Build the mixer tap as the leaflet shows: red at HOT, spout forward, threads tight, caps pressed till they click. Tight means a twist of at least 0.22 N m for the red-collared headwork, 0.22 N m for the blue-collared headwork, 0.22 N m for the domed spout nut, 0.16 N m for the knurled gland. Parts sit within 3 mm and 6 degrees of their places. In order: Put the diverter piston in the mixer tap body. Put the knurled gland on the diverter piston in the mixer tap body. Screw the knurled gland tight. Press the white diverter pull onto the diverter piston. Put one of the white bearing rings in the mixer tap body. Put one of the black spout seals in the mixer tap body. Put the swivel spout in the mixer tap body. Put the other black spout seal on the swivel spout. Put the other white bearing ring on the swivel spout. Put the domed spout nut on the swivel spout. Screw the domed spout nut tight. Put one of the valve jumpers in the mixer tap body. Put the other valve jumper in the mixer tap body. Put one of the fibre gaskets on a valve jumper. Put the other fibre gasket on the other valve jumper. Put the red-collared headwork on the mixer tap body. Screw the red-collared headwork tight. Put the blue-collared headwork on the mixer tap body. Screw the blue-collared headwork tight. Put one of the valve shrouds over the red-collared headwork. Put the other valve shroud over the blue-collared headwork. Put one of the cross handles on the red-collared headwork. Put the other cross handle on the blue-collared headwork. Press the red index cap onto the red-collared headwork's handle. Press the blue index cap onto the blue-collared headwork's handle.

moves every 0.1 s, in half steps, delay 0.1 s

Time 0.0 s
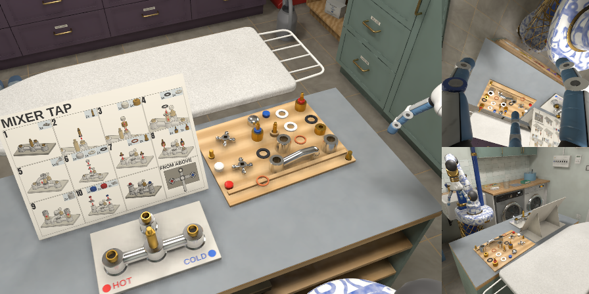C547 R598636377500600499407500463142t500418647i571541647m429541647e600570297

hold
B503496499
B511486497
B521474494
B529464492
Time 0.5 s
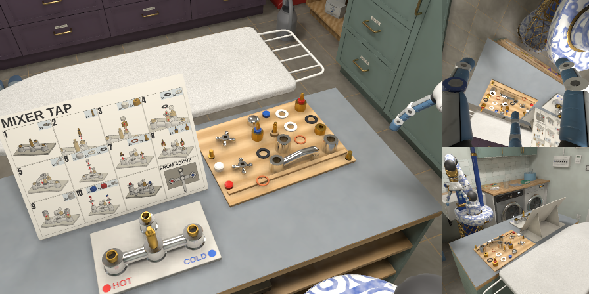C547 R601636381500600500407500463142t500418647i571541647m429541647e602570299

B532461492
B531461492
B526468493
B517479495
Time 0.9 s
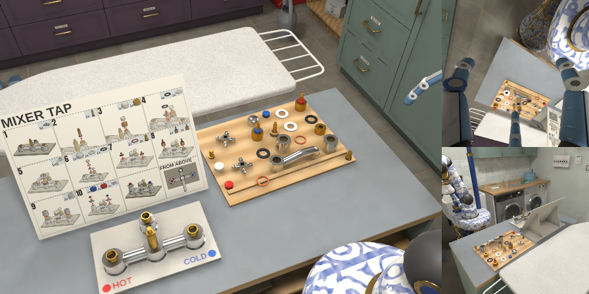C547 R613636399500600499406500465142t500418647i571541647m429541647e611570316

hold
hold
hold
hold
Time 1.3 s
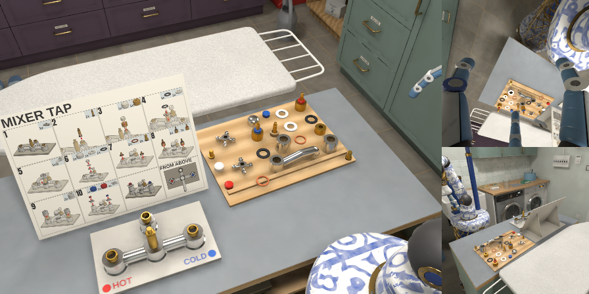C547 R615636402500600499406500466142t500418647i571541647m429541647e615570322

hold
hold
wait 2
R498498501
R493494508502502499500
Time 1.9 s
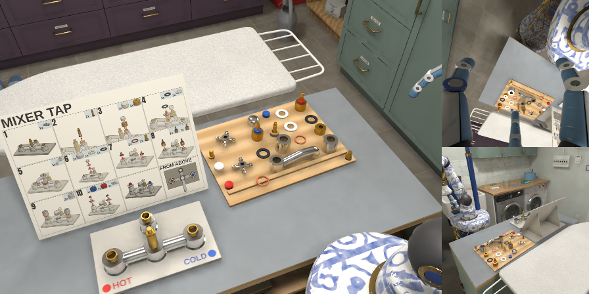C547 R615636402500600499406500466142t500418647i571541647m429541647e615570322

R482486523505504494500e473490514
R465476543509506489500e450484527
R443472561511510485500e431480541
R422476579513510483500e417482556
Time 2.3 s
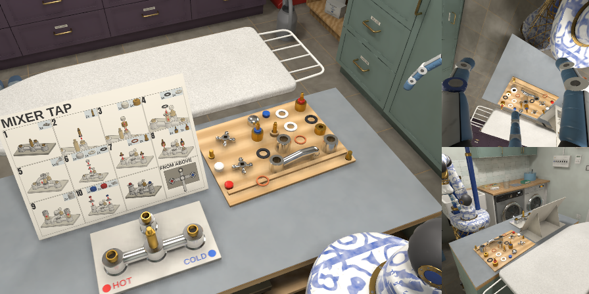C547 R612633407504600503405505468142t500418647i571541647m429541647e609568325

R398490594513510483500e407486573
R378512604511508487500
R365540606508506494500
R357568602506506501500e416522608
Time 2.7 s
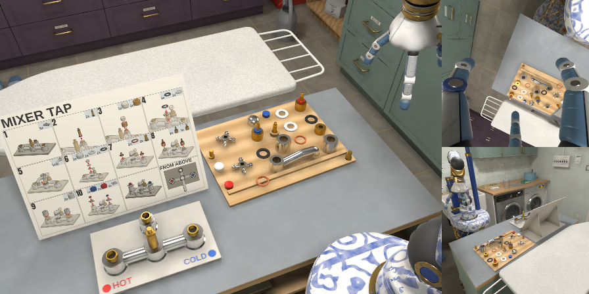C547 R592631426517598509405518476142t500418647i571541647m429541647e590565340

R352594593500506507500e429534613
R362610576495508514500e448544612
R372612559493508518500e460548601
R389604541493508520500e474548586
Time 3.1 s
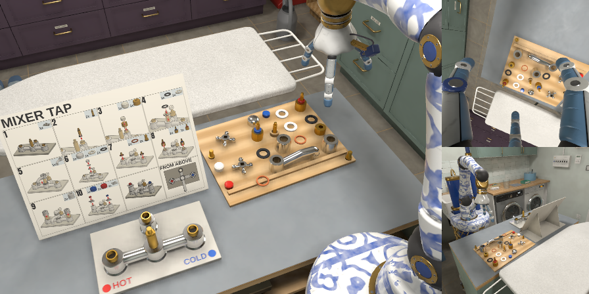C547 R562649446515599507403516481142t500418647i571541647m429541647e574572364

R411588528493508520500e483542569
R434566518494508519500e494534549
R460540509497506512500e500520530
R482518503
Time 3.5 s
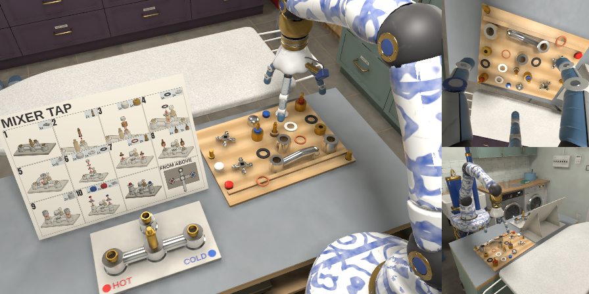C547 R543667453503600500401503486142t500418647i571541647m429541647e569582380

R496504501
R500500500500500503500
hold
Rt500501500i499500500m501500500
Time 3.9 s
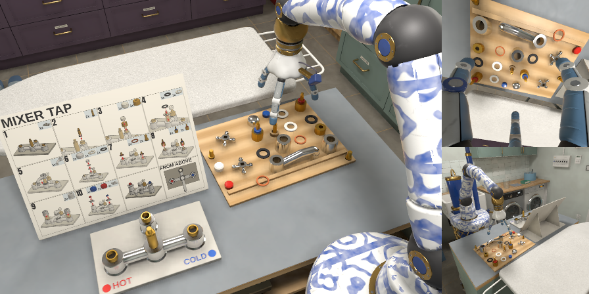C547 R540670453500600500401500488142t500418647i571541647m429541647e569583382

R500504503t500507500i494497500m506497500
R499514508t500512500i490494500m510494500
R497522512t500511500i491494500m510494500
R495524514t500509500i491495500m509495500
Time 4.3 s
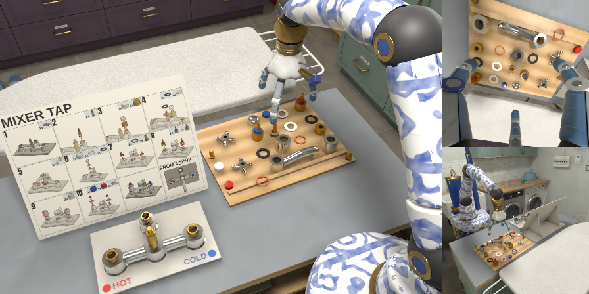C547 R540671454500600499401500488134t500425647i565538647m435538647e569584383

R497524512t500506500i491495500m509495500
R497524512t500505500i491495500m509495500
R497524512t500505500i491495500m509495500
R495524511t500506500i491495500m509494500
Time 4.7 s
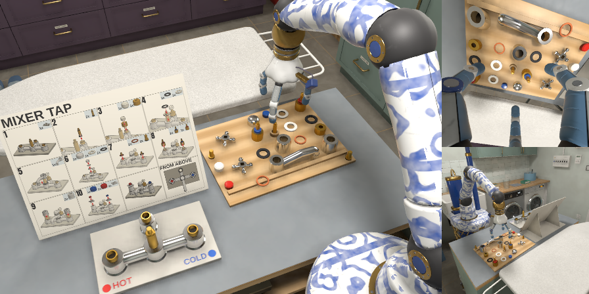C547 R539677457500600499401500488109t500435647i553531647m447531647e568587386

R497526510t500508500i491494500m509494500
R497526510t500508500i491494500m510494500
R499526508t500508500i490494500m510494500
R498526507t500508500i490494500m510494500
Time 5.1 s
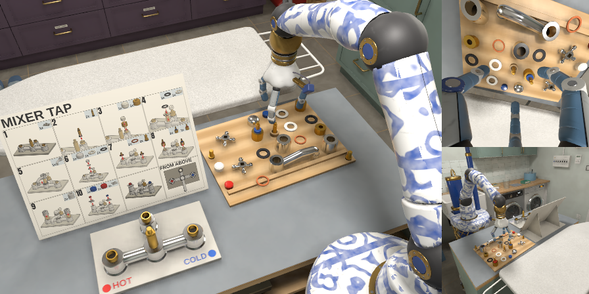C547 R539682459500600499401500487087t500444647i543524647m458524647e567590389

R499524506t500508500i489494500m511494500
R500524503t500509500i489494500m511494500
R500518500t500512499i488494499m512494499
Rt500512499i489494499m511494499
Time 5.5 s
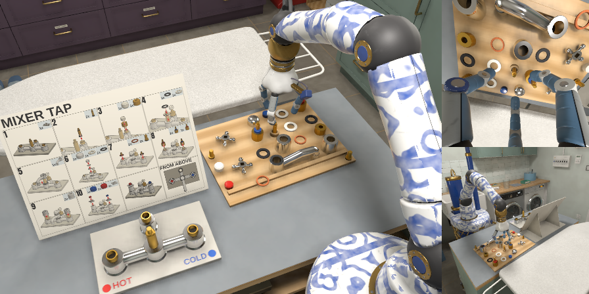C547 R538687460500600499401500487061t500454647i530517647m470517647e566592391

R500500500t500512500i495497500m505497500
Rt500512500i496497500m504498500
Rt500511500m502499500
Rt500503499i494496498m506496498
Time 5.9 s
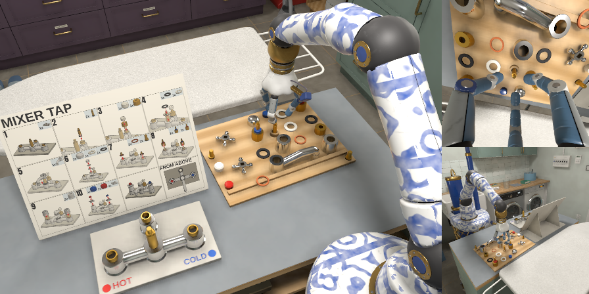C547 R538688460500600500401500487037t500470647i521512647m479512647e566593392

Rt500499500i499500500m500499500
Rt500501500i499500500m501499500
Rt500509497i492496496m508496496
Rt500516494i483491491m517491491
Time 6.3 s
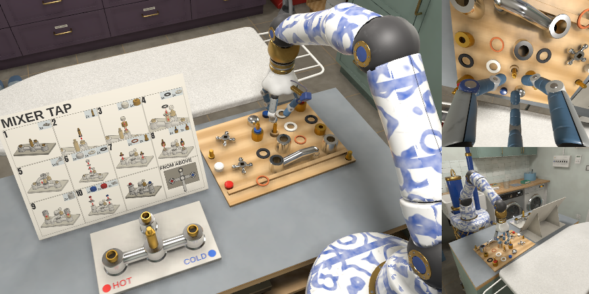C547 R538688460500600500401500487030t500474646i518510646m482510646e566593392

Rt500501501i502501501m497502501
R501508502
R501518504m489506505
R501530504
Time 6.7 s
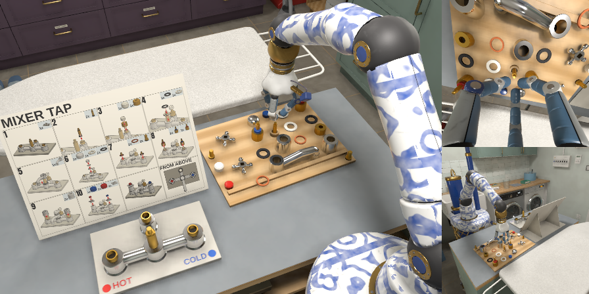C547 R538689460500600500401500487020t500480646i514508645m486508645e566593392

R500540503
R500540503
R500536500
R500528500
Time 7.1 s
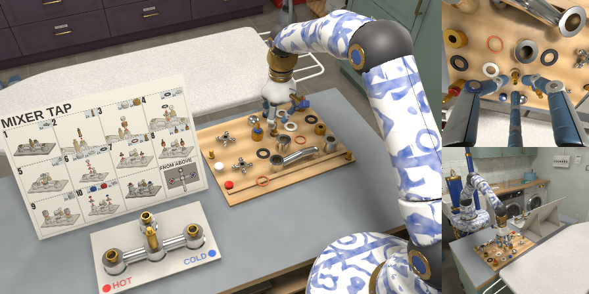C547 R538696461500600499401500487028t500478647i518511646m481511646e565596395

R500520500
R500512500
hold
hold
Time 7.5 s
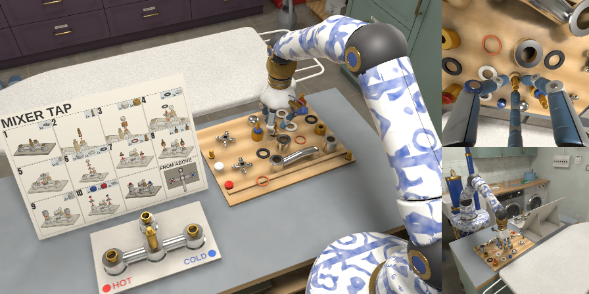C547 R538701461500600499401500487028t500478647i518511646m481511646e565598396

hold
R500500500
Rt500501500i499500500
Rt500505500i496498500m504498500
hold
Rt500505500i496498500
Rt500505500i496497500m504498500
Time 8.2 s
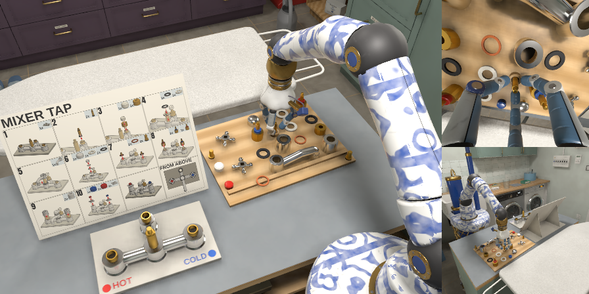C547 R538701461500600500401500487022t500482647i516509646m483510646e565598396

Rt500505500i496497500m504498500
Rt500505500i496497500m504498500
Rt500505500i496498500m504498500
Rt500505500i495498500m504497500
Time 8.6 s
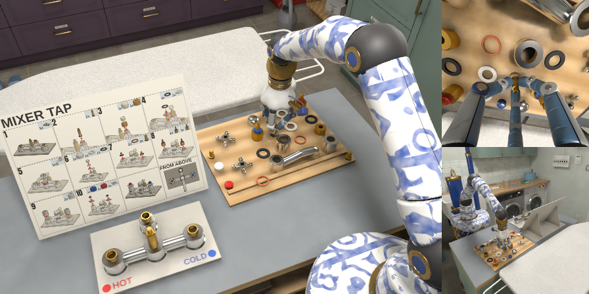C547 R538701461500600500401500487011t500487647i512507647m488507646e565598396

R500498500t500502499i497499499m502499499
R500496500t500510494i487492491m512493492
R500494500t500518489i477486483m522487484
R500488500t500522486i473484478m526485479
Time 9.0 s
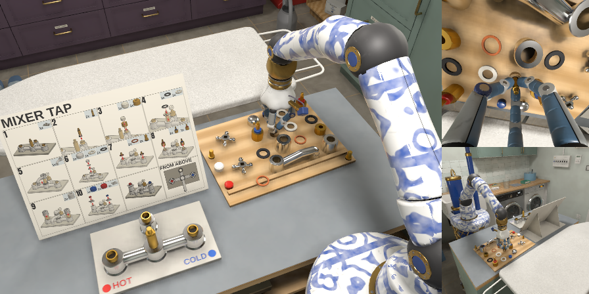C547 R538701461500600500401500487008t500489647i510506647m489507646e565598396

R500482500i474485479m525485480
R500476500t500520487i475486480m524486481
R500474500t500515491i480489486m519489487
R502476499t500517490i478487484m521488485
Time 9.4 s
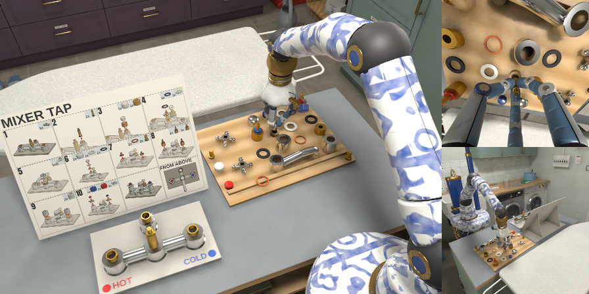C547 R538698461500600500401500487005t500491646i509505646m490506645e565597395

R502482499t500514492i481489487m518490488
R500488500
hold
hold
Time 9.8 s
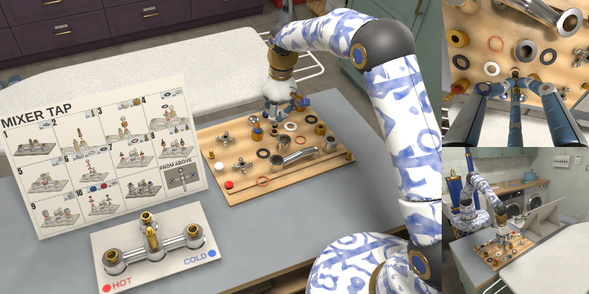C547 R538694461500600500401500487006t500490646i509505646m490506646e566595394

hold
R500478500
R498456497
R488436487
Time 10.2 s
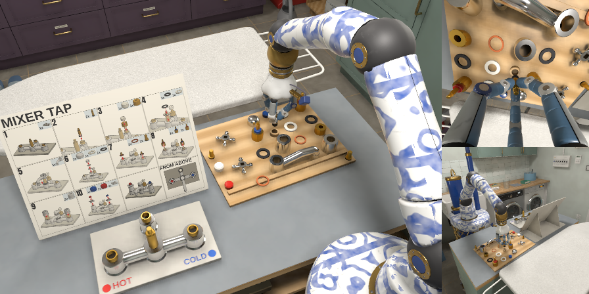C547 R538691461500600500401500487006t500490646i509505646m490506646e566595393

R472432471
R449438453t500515491i480489486m519490487
R431452436t500517490i477487484m522488485
R421468426500500500500t500516491i479488485m520489487
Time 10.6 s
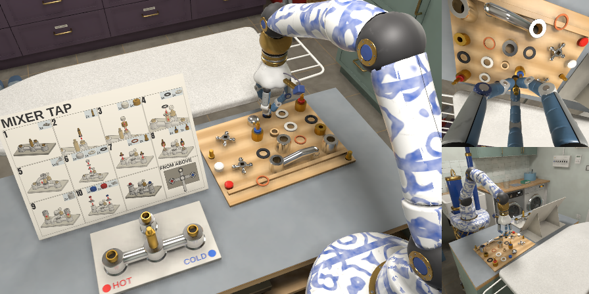C547 R530678454500600500401500488006t500490646i509505646m490506645e565588387

R419480423t500514492i481489487m518490489
R418490421
R418494421
R419496423
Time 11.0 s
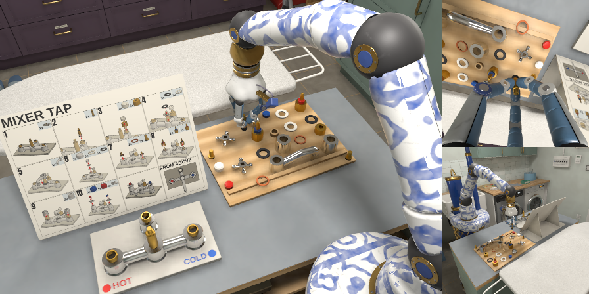C547 R513674438500600501401500488006t500490646i509505646m490506646e560584378

R419500423
R416502422
R417504424
R418506421e457508472
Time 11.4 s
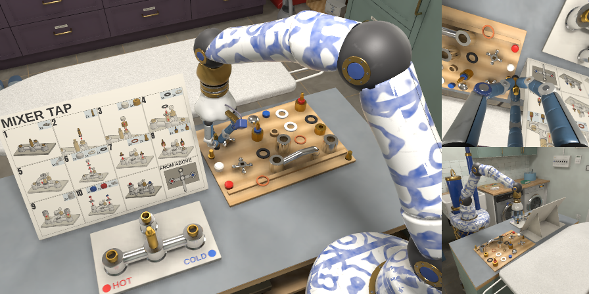C547 R496674422500600501401500488006t500490646i509505646m490506646e554583372

R418508421
R418508421
R419510423
R419512423
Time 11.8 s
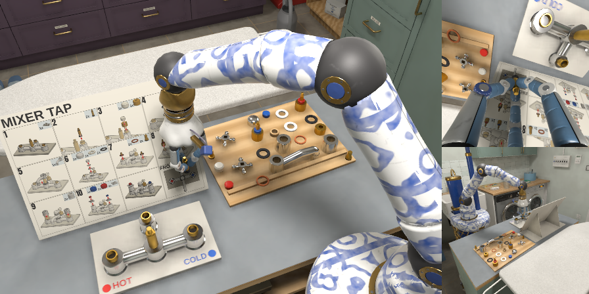C547 R479676406500600501401500488006t500490646i509505646m490506646e545585366

R419514423
R425518431m519491488
R436520440t500516491i478488485m521489486
R454524457t500515492i480489486m520490487
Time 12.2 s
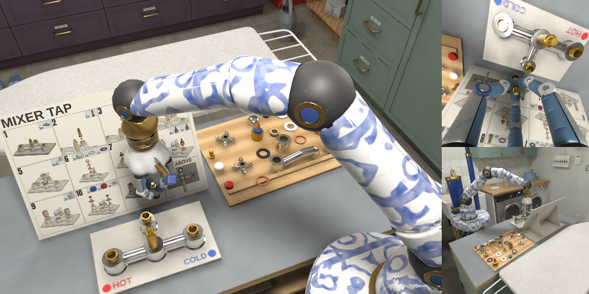C547 R462679391500600501401501488006t500491646i509505646m490506646e535591362

R471522474t500514492i481490487m519490488
R487514489
hold
hold
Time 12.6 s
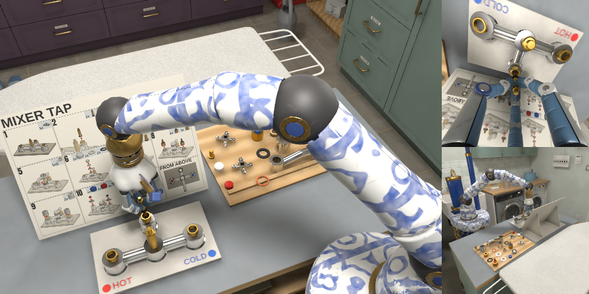C547 R457683386500600501401500488006t500491646i509505646m490506646e529595360

hold
hold
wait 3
R502504499
R503510498
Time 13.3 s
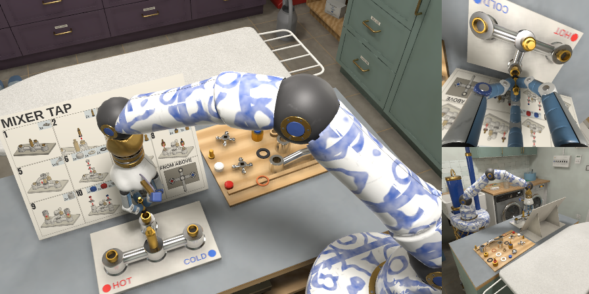C547 R457683386500600501401500488006t500491646i509505646m490506646e530595360

R503514498
R502514499
R502514499
R502512499t500513493i479492487m520491487
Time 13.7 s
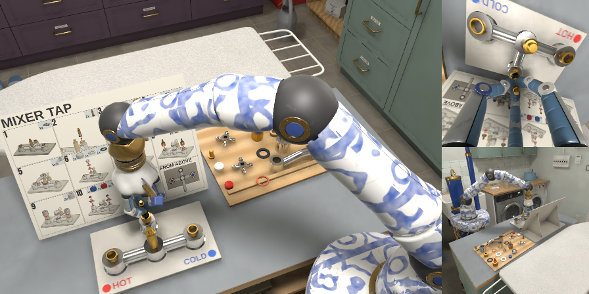C547 R457686386500600501401500488006t500491646i510504646m489506646e529596360

R500508500
R498506501
R498506501
R500506500
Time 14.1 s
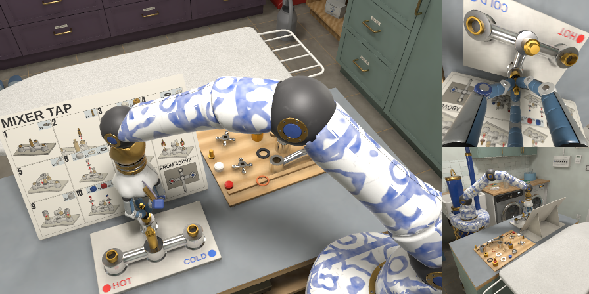C547 R457688386500600501401500488006t500491646i510504646m489506646e529596360

hold
hold
hold
Rt500512493i479493486
hold
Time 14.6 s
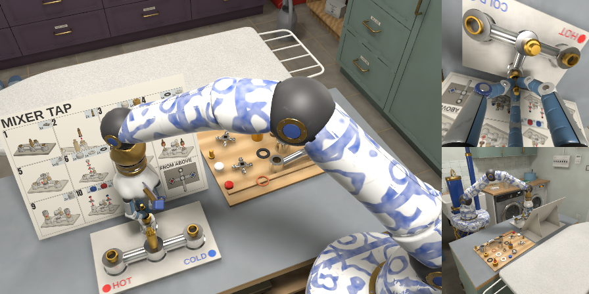C547 R457689386500600501401500488006t500491646i510504646m489506646e529597360

hold
hold
R500506500
R500512500
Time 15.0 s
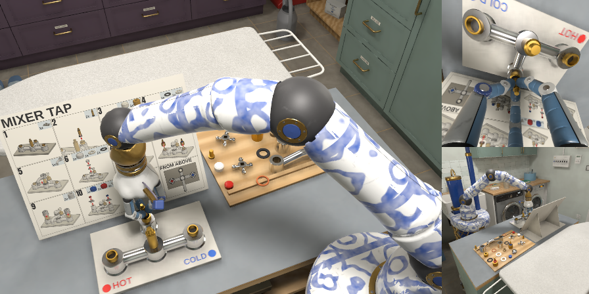C547 R457689386500600501401500488006t500491645i510505646m489506646e529597360

R500514500
R500510500
R500506500i478493487m521491487
hold
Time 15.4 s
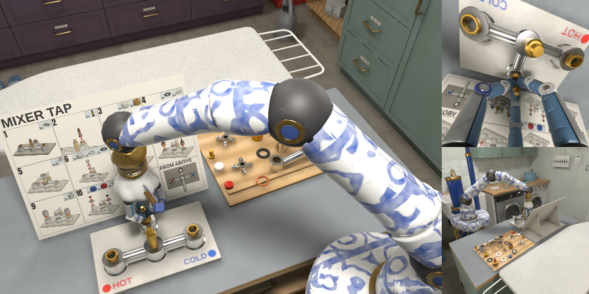C547 R457691386500600501401500488006t500491645i510505646m489506646e528598360

Rt500514492i476492484m524489484
Rt500516491i473491482m526488482
Rt500518489i471489479m528487479
hold
hold
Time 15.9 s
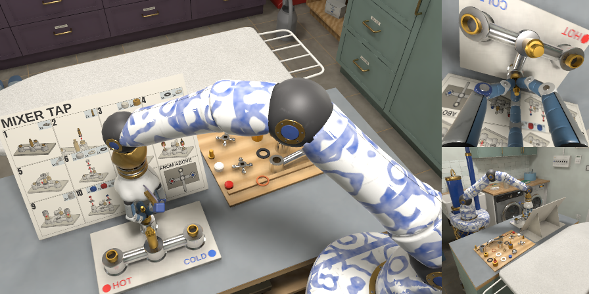C547 R457691386500600501401500488005t500492645i509505646m489506646e528598360

Rt500509495i484494491m515493491
Rt500499500i499500500m500500501
Ri501500500m499500500
Rt500499500i501501500m499501500
Rt500499499i501501499m499501499
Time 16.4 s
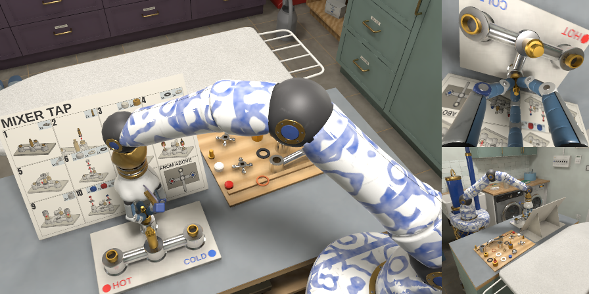C547 R457691386500600501401500488008t500490646i511505646m488507647e528598360

Rt500498499i502502499m498501499
Rt500491500i506504500m494504500
Rt500491501m495503500
Rt500494501m497502501
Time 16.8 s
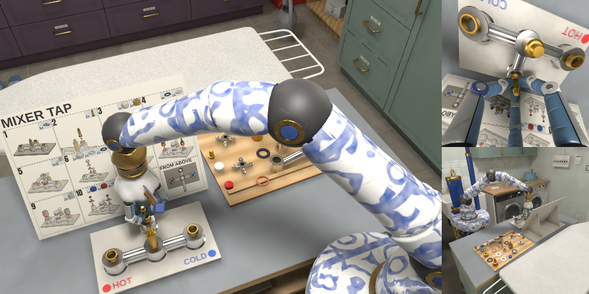C547 R457692386500600501401500488015t500486645i513507646m485508646e528598360

Rt500498501
R500494500
R500488500
R500478500
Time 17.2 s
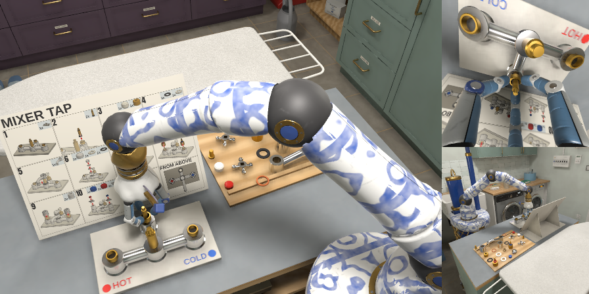C547 R457691386500600501401500488025t500480646i517510646m482510647e528598360

R501468502
R501464502
R502468499
R502478499
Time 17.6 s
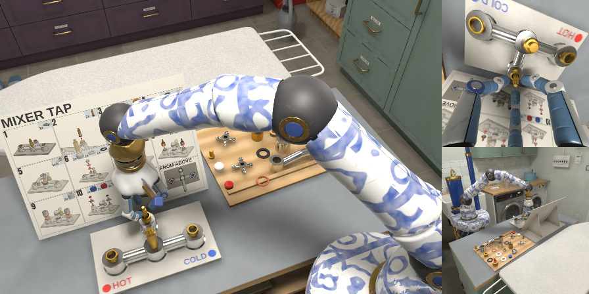C547 R457686386500600501401500488025t500480647i518510646m482510647e529596360

hold
hold
hold
R513492508499502498500t500494500i505503500m495503500
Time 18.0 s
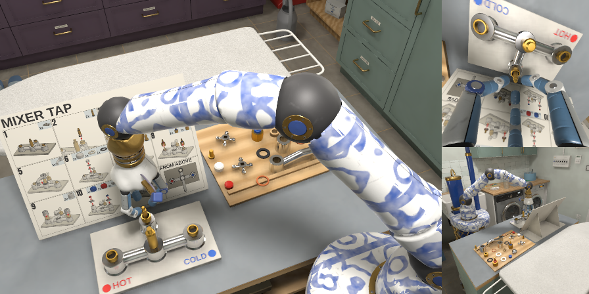C547 R457683386500600501401500488025t500480647i518510646m482510647e530595360

R530484520500506500500t500490500i508505500m492505500
R550484535500512500500
R569490547500516500500
R580496556500518500500m498501500
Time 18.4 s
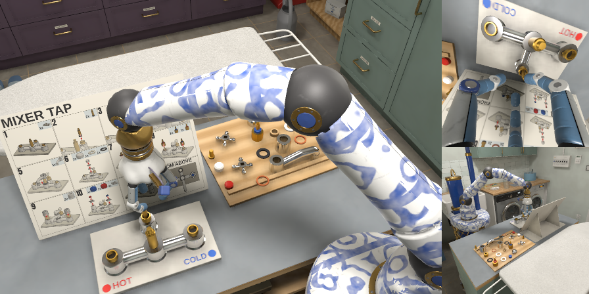C547 R463681389500600501400500492040t500472647i524514646m476514647e534591361

R586500561499520498500
R589502561500520497500
R588504560500520497500
R589506561500520500500
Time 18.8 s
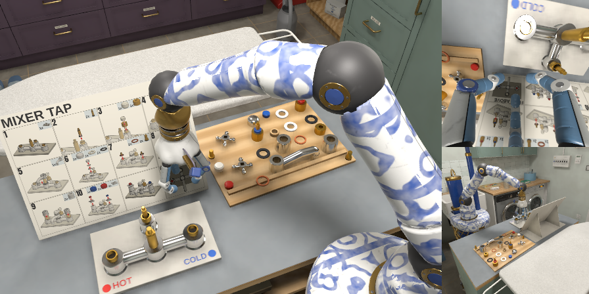C547 R480681401500600500400500506044t500470647i525515646m474515647e544584363

R588506562500520500500
R589508561499520498500
R588508560499520498500
R589508561502520499500e525494511
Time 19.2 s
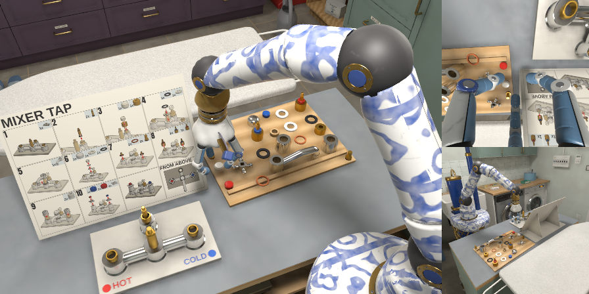C547 R499682414500600500402500520044t500470647i525515646m474515647e553581366

R589508561502520499500
R588510560500520500500
R589510561499520498500
R589510561500518497500
